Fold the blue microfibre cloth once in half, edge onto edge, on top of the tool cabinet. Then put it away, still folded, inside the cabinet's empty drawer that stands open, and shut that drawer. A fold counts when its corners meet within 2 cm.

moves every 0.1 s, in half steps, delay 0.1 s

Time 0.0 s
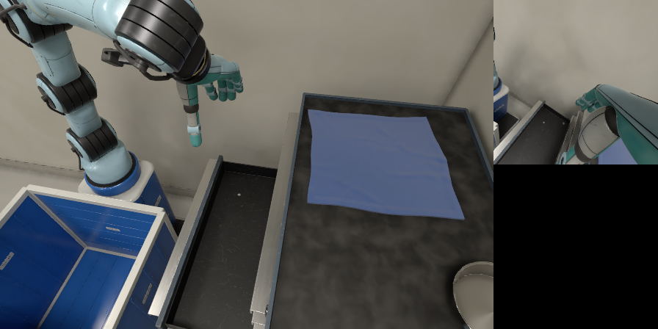C550 R477595363500600500523500597114t518487647i525624648m505625649r485625645l467623622e394557403

hold
Rm500498500
Ri497500500m500477498r500488501l500497501
Ri495500500m500448482r500451492l502474508
Ri494500499m502436454r502430465l507437495
Rm503454449r503441437l509428462
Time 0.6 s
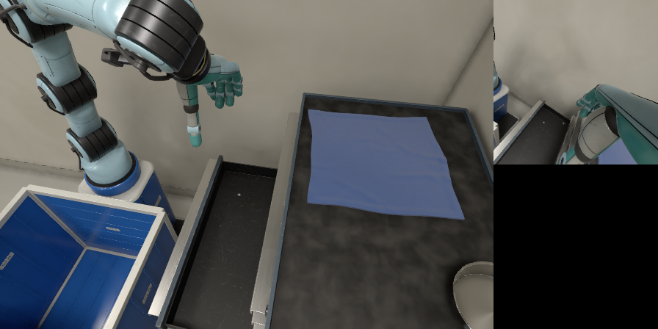C550 R477595363500600500523500597092t518487647i520622649m505571629r485575635l469592630e394557403

Rm502481464r503473445l506454446
Rl501487457
Rm500499492l500500483
R500500500i499501500r500500498l501501493
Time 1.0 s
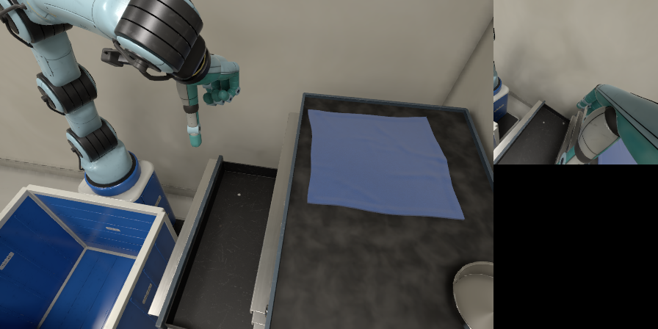C550 R477595363500600500523500597081t518487647i518619649m507552591r488548580l474545574e394557403

R502500499500504500500t500503501i499498500l501501496
R506502499500510500500t500507501i500494500
R511504496501518502500t500510501i500491500
R518506495503526501500t500511500i500490499
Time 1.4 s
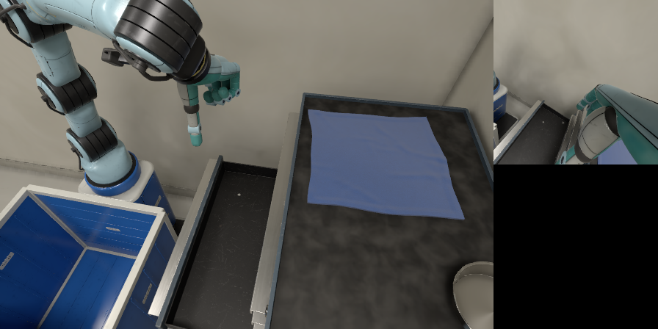C550 R478596363500600500527500596070t518494648i518612650m507552589r488548579l475546571e394557403

R523508492504534503500t500510500i500490500
R529510491504542503500t500510500i500490500
R531510490504546503500t500511500i500490500
R533510489503548501500t500511500i500489500
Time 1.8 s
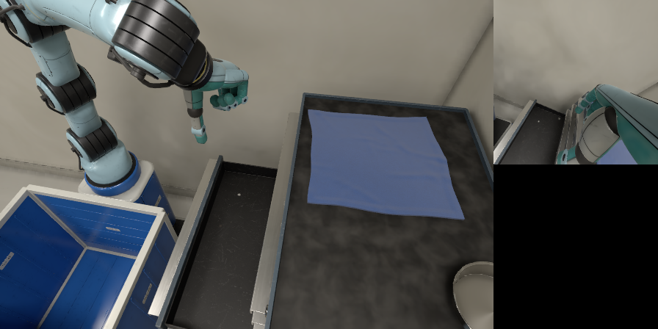C550 R483597361498600503549499587048t518509648i518598649m507552589r488548579l475546571e393557403

R533510489503548501500t500510500i500489500
R533510489503550501500t500510500i500495500
R534510490504550503500t500504500i500499500
R534510490504550503500t500507499i501490499m500500498r500500498l500501499
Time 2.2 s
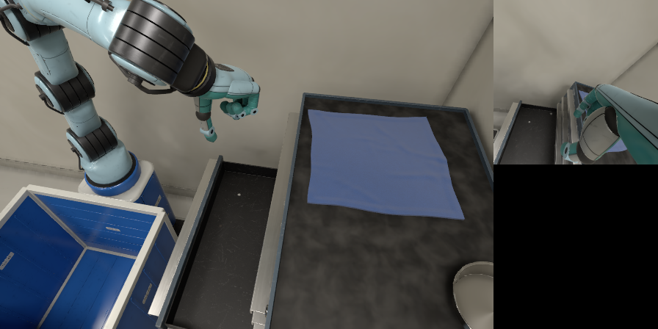C550 R487599360498600505568498573035t518519648i518591649m507552589r488548579l475546571e392556405

R534512490503548501500t500499500i500498500m500500499r500500499l500501500
R531512490503548501500t500502500i500499500m500500501
R531512490503550501500t500504500i500498500m500500501
R531510490503550501500t500503500i500501500r500500501l501499500
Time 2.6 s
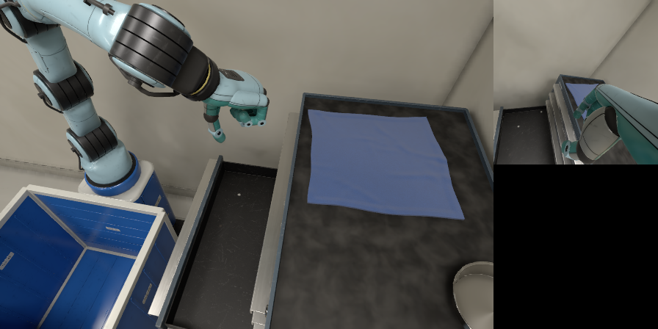C550 R492600358498600508585498553030t518521648i518587649m507552588r488548578l474547571e390555407

R534510490503550501500
R534510490501548502500i499502500
R533512489503548501500
R531514490503550501500
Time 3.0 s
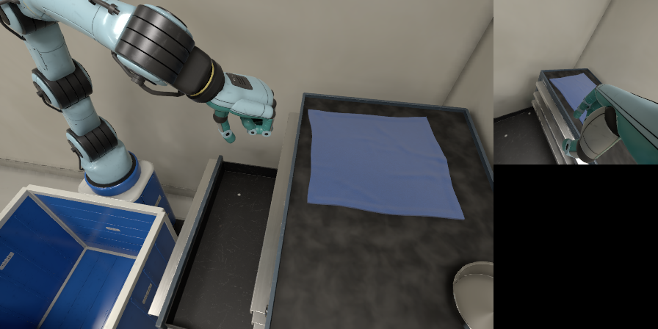C550 R498602357498599510596499529029t518523648i518588649m507552588r488547579l475546571e389554409

R531516490502550499500
R532518491502550499500
R532518491503548498500
R531518490503548498500
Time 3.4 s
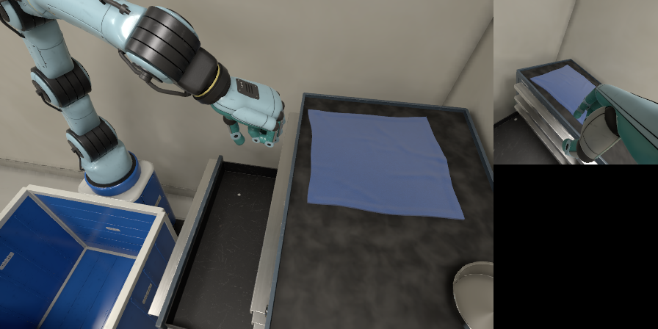C550 R503605355502599513600498499029t518523648i518588649m507552588r488547579l475546571e387554411

R531518490503550496500
R531520490503550496500
R529520491503550496500
R529520491503548496500
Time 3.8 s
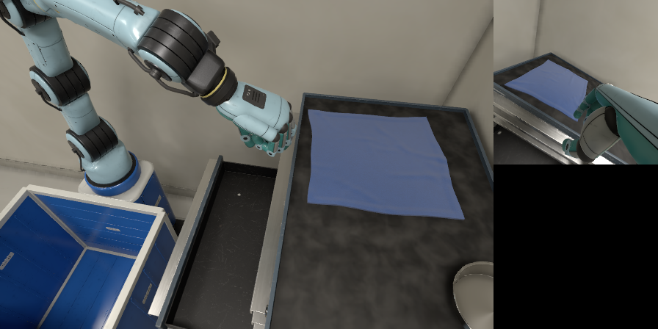C550 R508608354506599514597498475029t518523648i518588649m507552588r488547579l475546571e386553414

R530520492501548497500
R532518491501548497500
R532520491503550498500
R532520491503550498500
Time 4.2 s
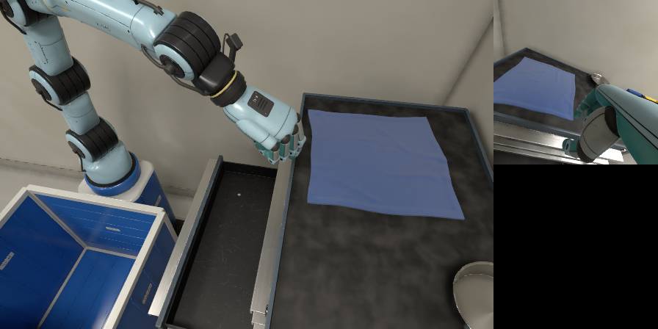C550 R513611352511598514587497450029t518523648i518588649m507552588r488547579l475546571e387553415

R532520491503550498500
R532518491501548497500
R530518492501546497500
R526516493501542497500
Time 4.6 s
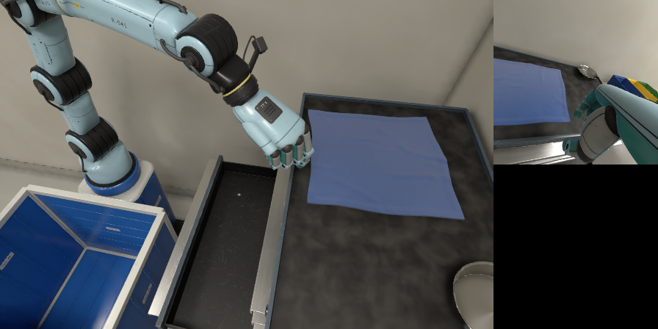C550 R518614351516598512568498427029t518523648i518588649m507552588r488547579l475546571e390554416

R522514495502534499500
R518510495502526499500
R512508498502518499500
R506504499
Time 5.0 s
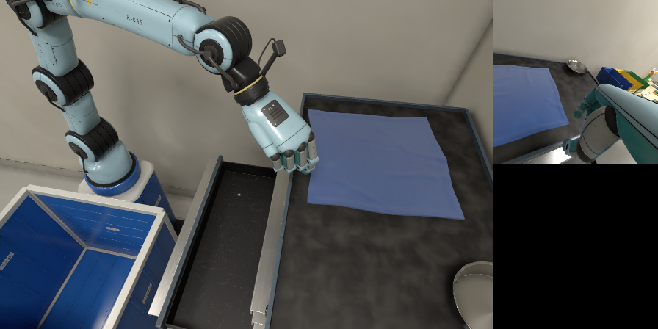C550 R521616350518598511557498418029t518523648i518588649m507552588r488547579l475546571e393555416

hold
hold
hold
R502502499
R511512496
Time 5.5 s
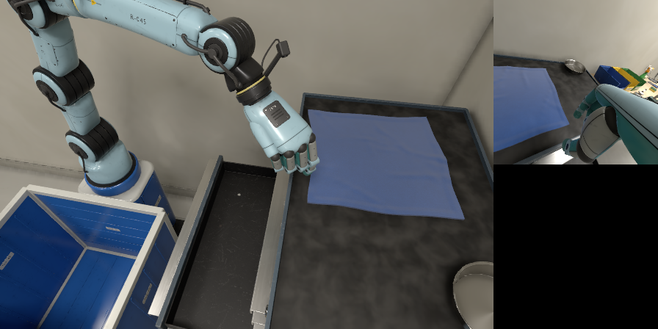C550 R522616350518598511556498417029t518523648i518588649m507552588r488547579l475546571e393555416

R526528490
R546548484
R561564478
R565572477500502500500
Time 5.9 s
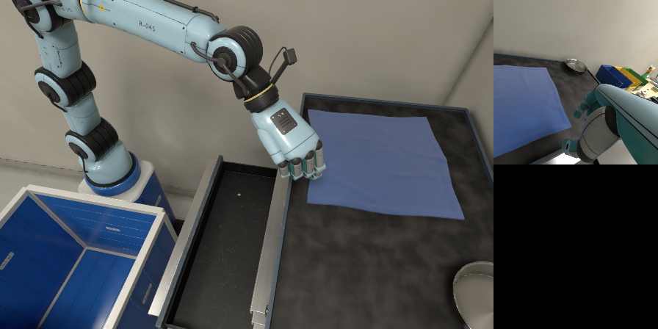C550 R527622348518598511556499417029t518523648i518588649m507552588r488547579l475546571e399557413

R561572478
R548564483
R533558489
R519552494
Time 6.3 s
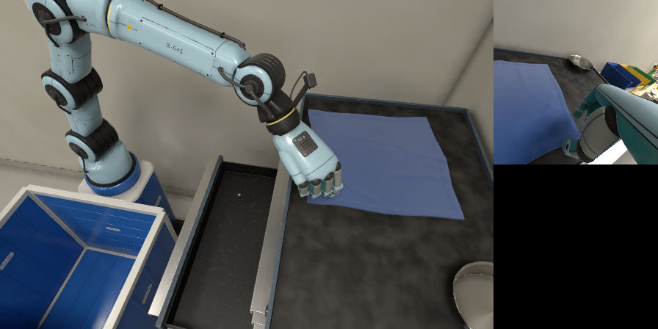C550 R536634345518598511556499417029t518523648i518588649m507552588r488547579l475546571e408561409

R510544497
R502530499
R500516500
hold
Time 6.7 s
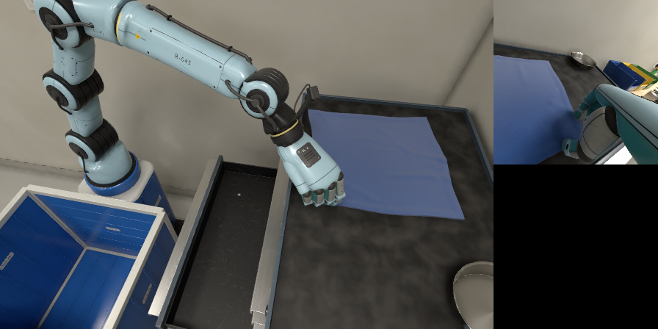C550 R537637344519598511556498417029t518523648i518588649m507552588r488547579l475546571e410562408

hold
Rt500502500i500499500
Rt500505500i500495500
hold
Ri500495500
Rt499504500i500495500
Rt499504500i500495500
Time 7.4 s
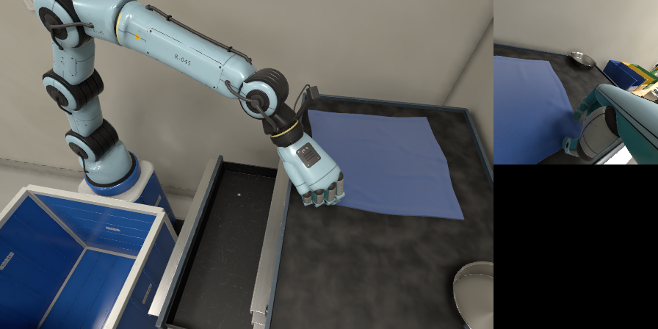C550 R537637344519598510556498417023t519526648i518583649m507551588r488547579l475546571e410562408

Rt499504500i500495500
Rt499505500i500494500
Rt499505500i500494500
Rt499505500i500494500
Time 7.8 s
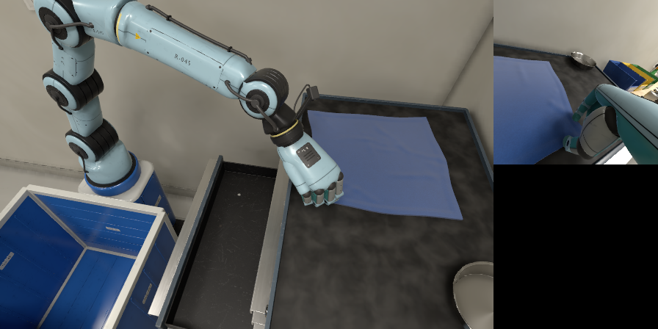C550 R537637344519598510556498417017t519530648i518578650m507551588r488547579l475546571e410562408

Rt499505500i500493500
Rt499505500i500493500
Rt499506500i500493500
Rt499506499i501492499
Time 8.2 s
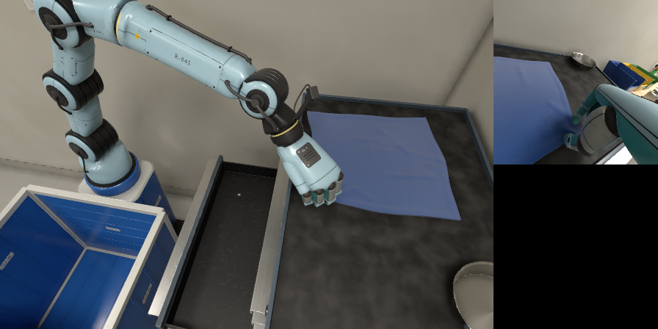C550 R537637344519598510556498417009t519535648i518572650m507551588r488547579l475546571e410562408

Rt499506499i501492499
Rt499505500i501493500
Rt499504500i501495500
Rt499504500i501494499
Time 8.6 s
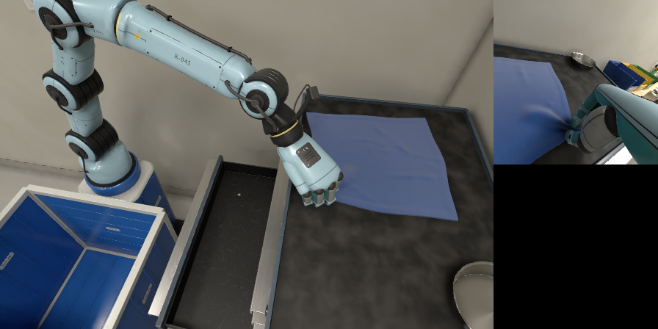C550 R537637344519598510556498417000t519540648i519564650m507551588r488547579l475546571e410562408

Rt499506500i501493498
hold
Rt499505498r500500499
Rt500510497i502490497m500500497r500501497l500501498
Rt500513496i502486495m500500496r500500496l501500497
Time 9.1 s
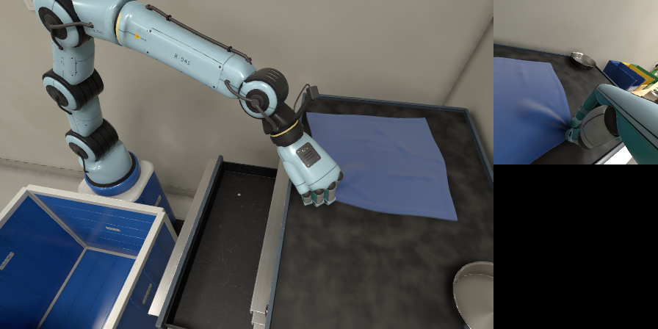C550 R537637344519598510556498417000t519541649i520562650m507551588r488547578l475546571e410562408

Rl501500497
Rm500500496r500500497l501501497
Rm500500496r500500497l501501497
Rr500500497l500500497
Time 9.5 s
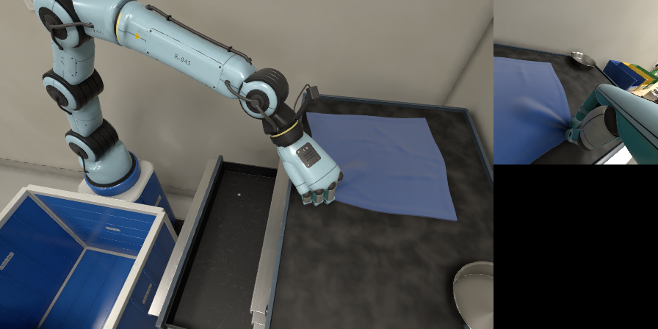C550 R537637344519598511556498417000t519541649i520561650m507552582r488548573l475547566e410562408

Rm500500496r500501497l500500497
Rr500501497l500500497
Rm500500496r500501497
R499510503r499501497l500501498
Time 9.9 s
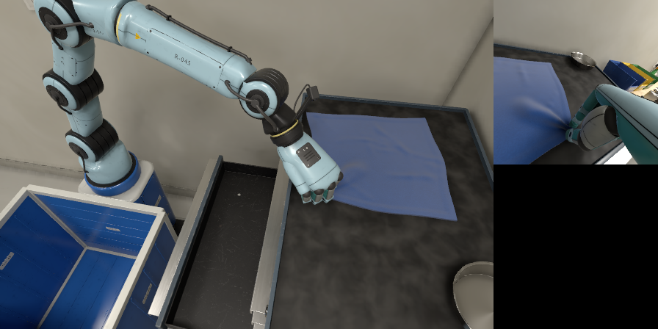C550 R537637344519598511556498417000t519541649i520561650m507552578r489548570l475547563e410562408

R501500511496496505500m500501497
R505488522493492508500r499501498
R510470538491486512500m500502499r500502499l500501499
R512450550488482516500r500502499
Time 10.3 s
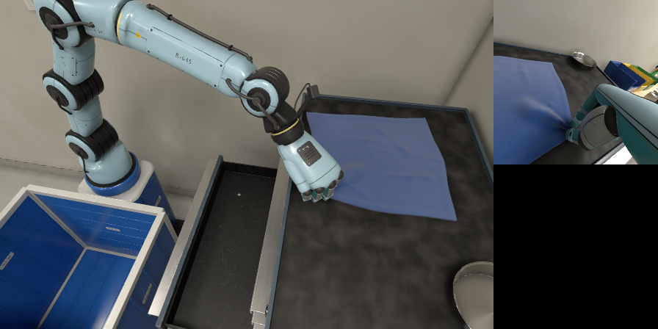C550 R537637346516598509558498418000t519542649i520562650m507553575r488549567l474548561e410562409

R515432565486478519500r500502499l500501499
R518424577482474521500
R521424591479472523500
R523424602478470522500
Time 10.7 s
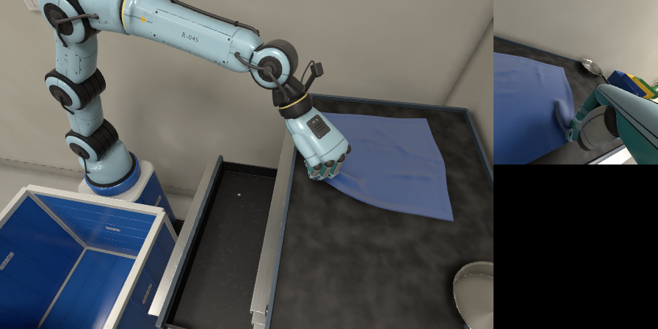C550 R539627356505600502567498426000t519542649i520562650m507554575r488551567l474550560e411561413

R525432610478472522500
R524436608479472521500
R522444600480476518500
R518454586484478516500
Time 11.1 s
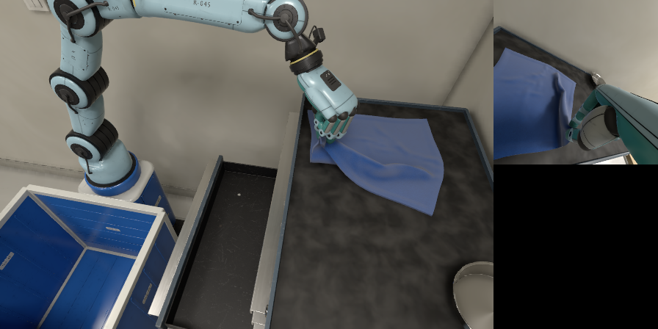C550 R542616372494599489578498438000t519542649i520562650m507554575r488551567l474550560e414561420

R514466570486484512500
R510474551491488509500
R506484531
hold
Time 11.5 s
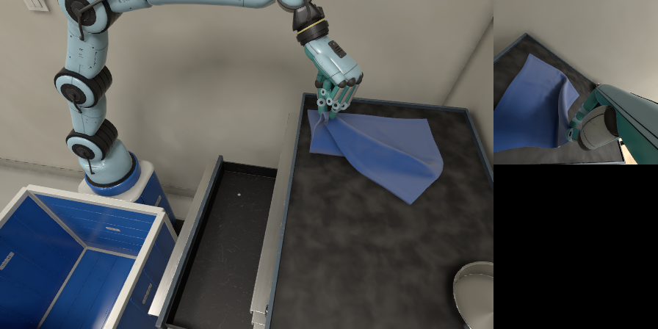C550 R544610383489598481584499445000t519542649i520562650m507554575r488551567l474550560e416562423

hold
R499500503500498500500
hold
hold
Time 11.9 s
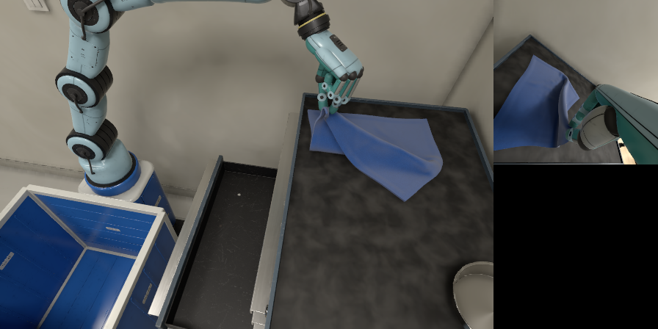C550 R544610384489597481584499446000t519542649i520562650m507554575r488551567l474550560e416562423

hold
hold
R500498500
hold
hold
R500500500
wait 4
R500504509497496502500
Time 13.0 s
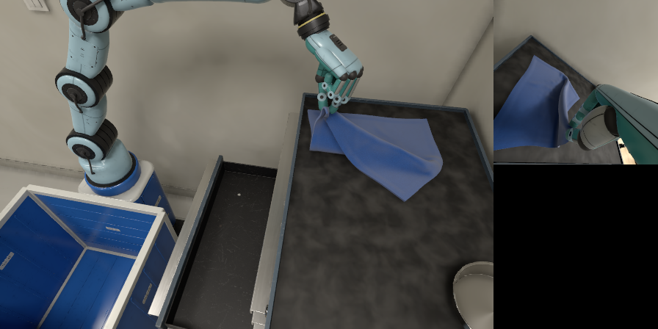C550 R545610384489597481584499446000t519542649i520562650m507554575r488551567l474550560e416562423

R503508517491492505500
R503514530488488507500
R504518537484484509500
R505520541483482510500
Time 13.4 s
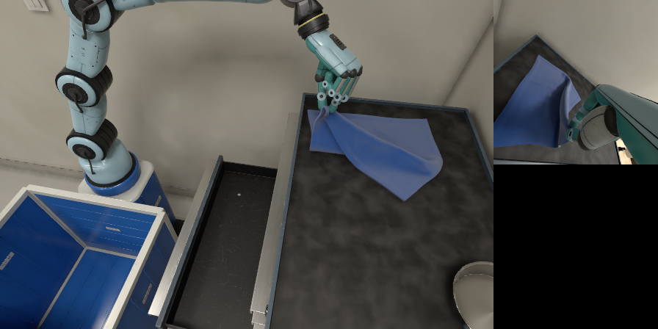C550 R545611387487596475587499451000t519542649i520562650m507554575r488551567l474550560e416562425

R505522545481480511500
R506524547481480511500
R506528547481480511500
R507536549480480509500
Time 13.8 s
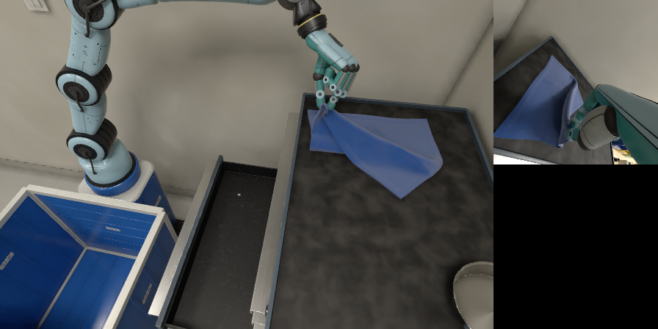C550 R546616395485591462592500462000t519542649i520562650m507554575r488551567l474550560e416562428

R506546552480480509500
R507554549479480507500
R507556544479480507500
R504560537479480507500
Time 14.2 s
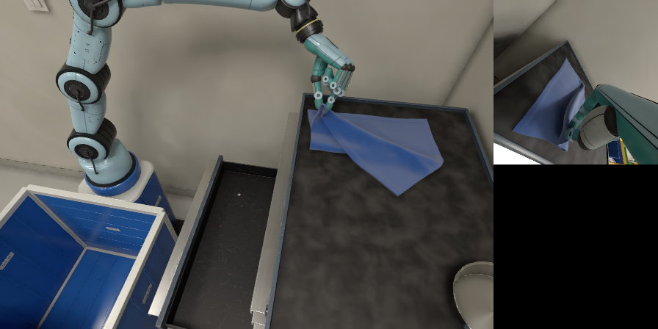C550 R547622401485586451596500471000t519542649i520562650m507554575r488551567l474550560e417562432

R503562530481482506500
R500556521482484505500
R499546514486486503500
R499530507
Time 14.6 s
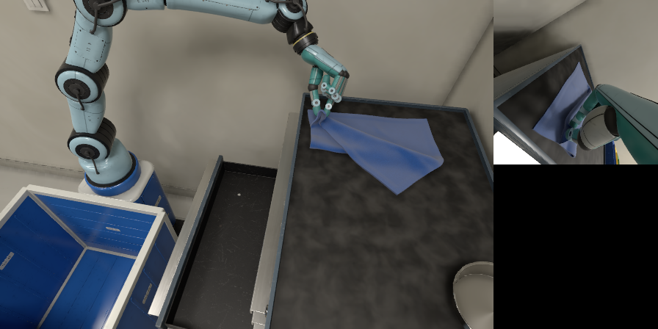C550 R547631404488580441598500479000t519542648i520562650m507554575r488551567l474550560e417563434

hold
hold
hold
hold
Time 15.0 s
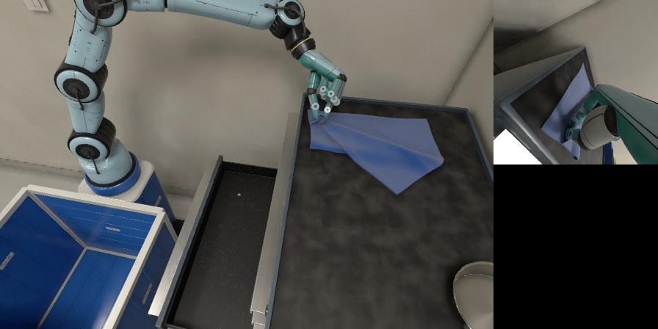C550 R547633405489579440598500482000t519542648i520562650m507554575r488551567l474550560e417563434

Ri502487495
Rt499504498i501496498m500499503r500499502l501499502
R500498500t499491499i499515501m500499507r500499505l501498504
Rt499481500i499518500m500496509r500496508l501497508
Rt499480500i499522500m500499509r500498509l500498505
Rt500488500i499516499m500500506
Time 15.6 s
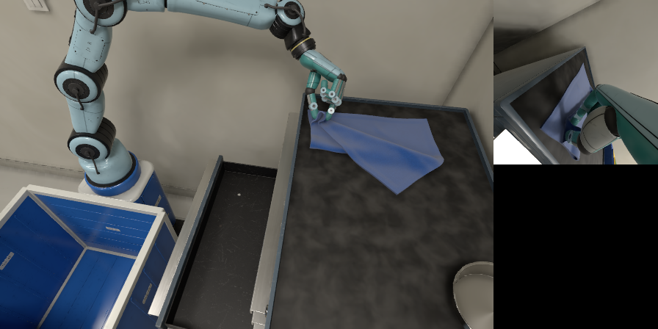C550 R547633405489579440598500482015t518531648i519576650m507551583r488548573l474547566e417563434

Rt500496500i499509499m500500503r500500503l501500502
Rm500500502r500500502l501500502
hold
Rl500500502
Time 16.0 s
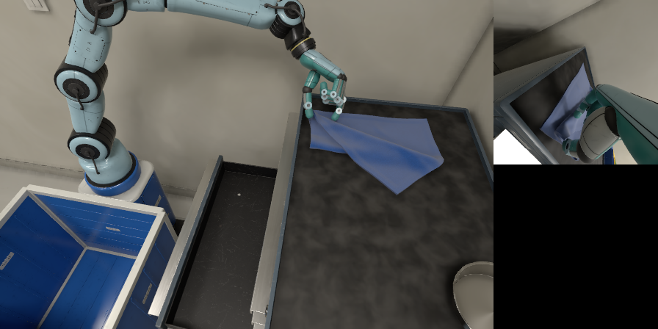C550 R547633405489579440598500482029t518523648i518589649m507551588r488548579l475546570e417563434

Rl500500502
Ri500499500
hold
R500498500
R500496500
R500494500
hold
R498494501
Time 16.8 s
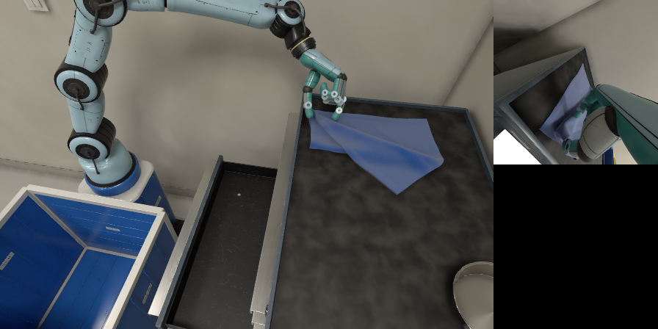C550 R548632405489579440598500482029t518523648i518588649m507551588r488548579l475546571e417563434

R499492498
R501480490503502498500
R504468479510504497500
R508450466518508495500
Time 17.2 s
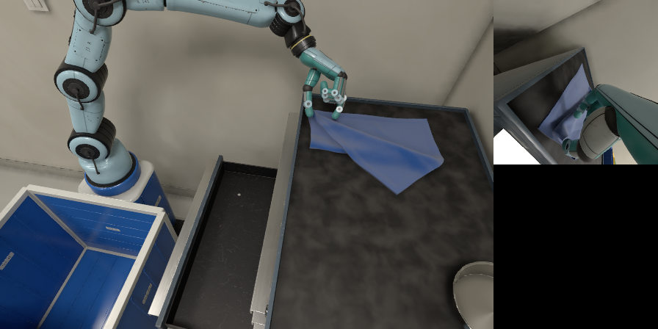C550 R548630404489580440598500481029t518523648i518588649m507551588r488548579l475546571e417563434

R514438451526512493500
R519434435534514490500
R521442419539516487500
R523460407540516485500
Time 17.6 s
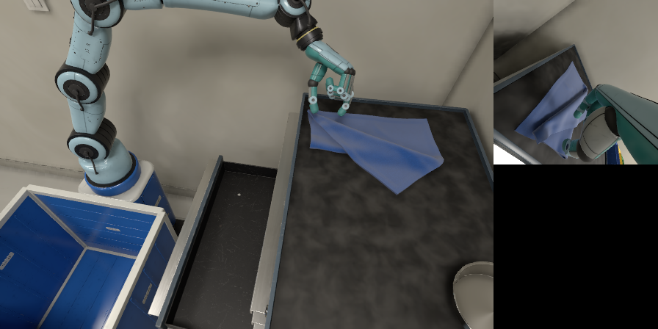C550 R550622397488588453597499475029t518523648i518588649m507551588r488548579l475546571e418563429

R524474400540518482500
R525484397539518480500
R526488394539518480500
R526490394539518480500
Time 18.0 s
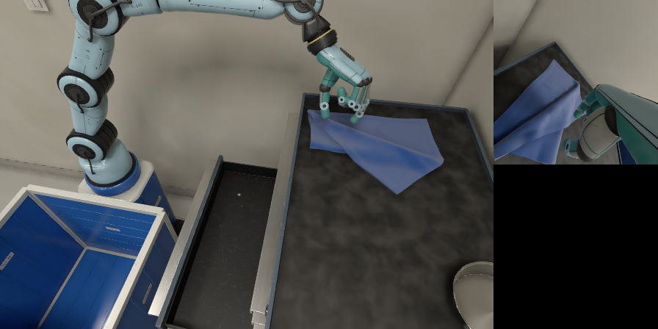C550 R554618381494597477593497464029t518523648i518588649m507551588r488548579l475546571e421565420

R526492394541518479500
R526494394541518479500
R524492395539516480500
R522494403536516482500
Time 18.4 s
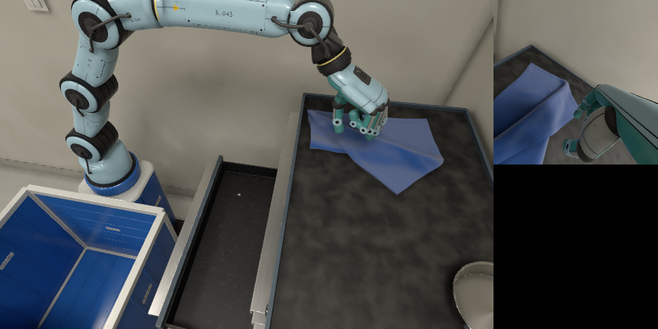C550 R559617365503600499589497455029t518523648i518588649m507551588r488548579l475546571e425569410

R518494414532514484500
R515496432525512488500
R511498450520508491500
R507498471
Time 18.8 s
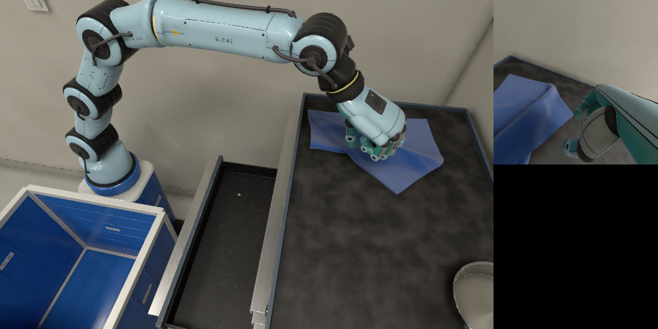C550 R562616355510599513586498449029t518523648i518588649m507551588r488548579l475546571e429573402

R503500485
hold
hold
hold
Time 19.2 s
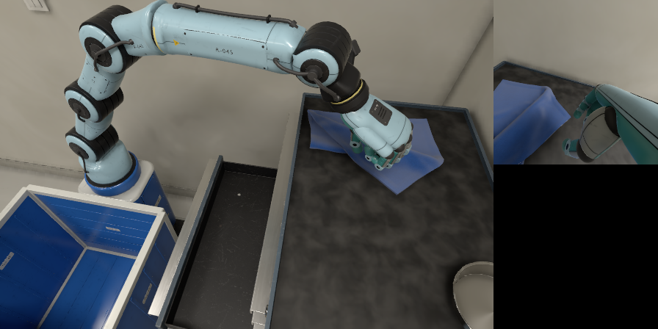C550 R563616352512598517585499448029t518523648i518588649m507551588r488548579l475546571e429574400

hold
R512512500
R528526501
R548548500
R563562502
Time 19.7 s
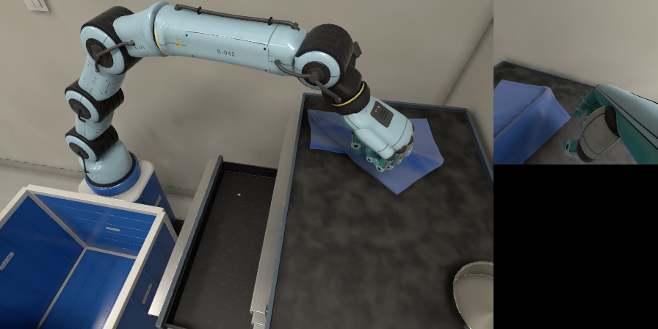C550 R566620352512598517585499448029t518523648i518588649m507551588r488548579l475546571e432576399

R567568501
R564570501
R550564500
R535556501
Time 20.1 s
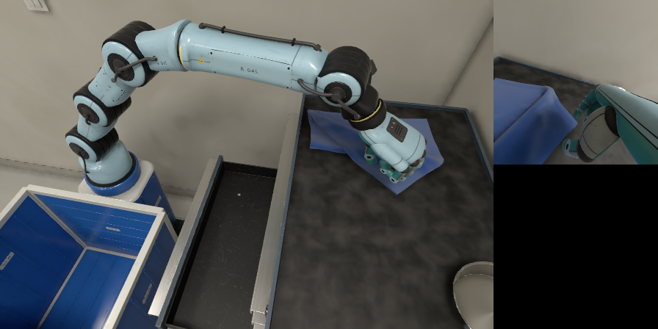C550 R575629352512598517585499448029t518523648i518588649m507551588r488548579l475546571e441584397

R519550501
R508544502
R503530501
hold
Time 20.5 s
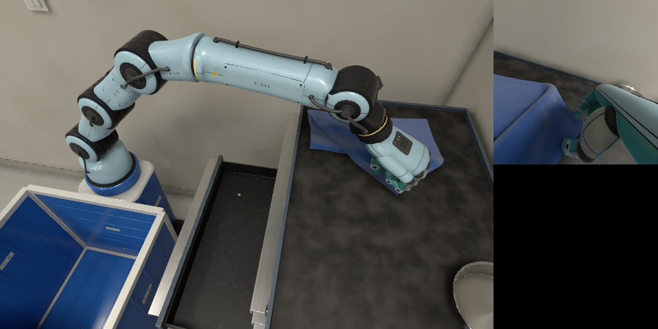C550 R578637353512598517585499448029t518523648i518588649m507551588r488548579l475546571e443586397

hold
R500508500
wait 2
R498508501t500503500i500497500
Rt500505500i500496500
R497508502
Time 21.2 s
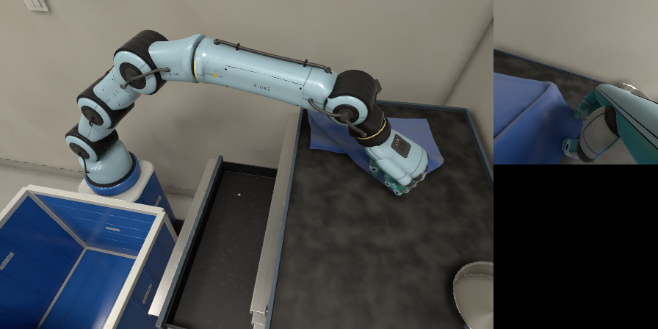C550 R578637353512598517585499448028t518523648i518587649m507551588r488548579l475546571e443585397

R497508502t500505500i500496500
R497508502i500496500
R495508503t499504500
Rt499505500i500496500
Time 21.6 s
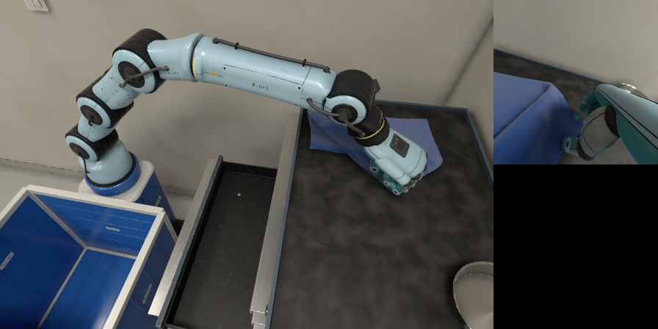C550 R578637353512598517585498448022t519527648i518583649m507551588r488548579l475546571e442585397

R495508503i499496500
Rt499505500i499496500
R495508503t499505500i500495500
Rt499505500i500495500
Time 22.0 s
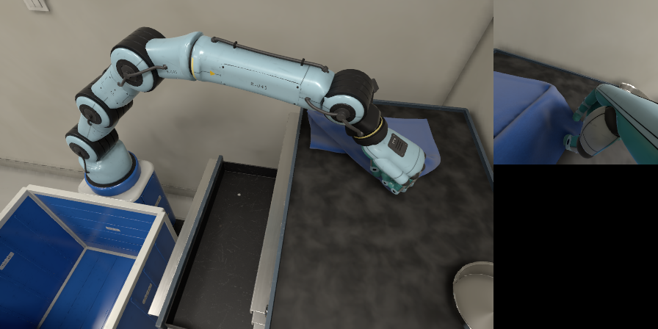C550 R577637353512598517585498448016t519532648i518580649m507551588r488548579l475546571e441584398

R496508505t499505500i500495500
Rt499505500i500495500
R497508504t499506500i501494500
R497510502t499506500i501494500
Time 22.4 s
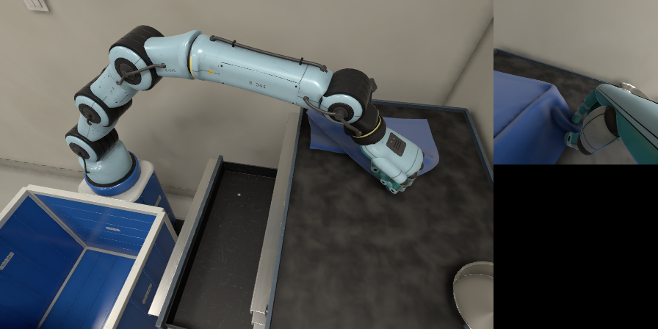C550 R576637354512598517585498448008t519537649i518574650m507551588r488548579l475546571e441583398

R495510503t499506500i500494500
Rt499506500i500494500
R495510503t499506500i501494500
Rt499507499i501493499
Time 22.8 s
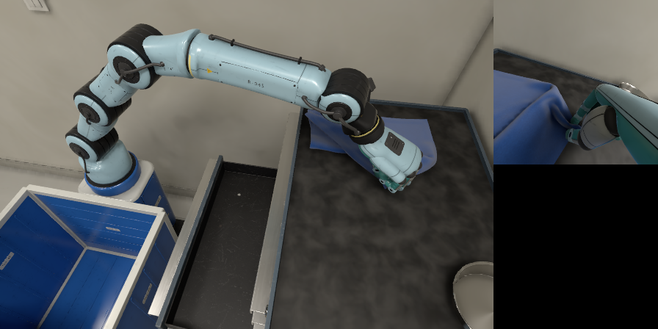C550 R576637354513598517585498448000t519543649i519568650m507551589r488548579l475546571e440583399

R495510503t499508499i501493499
Rt499504499i500496499
Rt499508497i501491497m500500499r500500499l500500499
Rt500513496i502486496m500500496r500500496l501500497
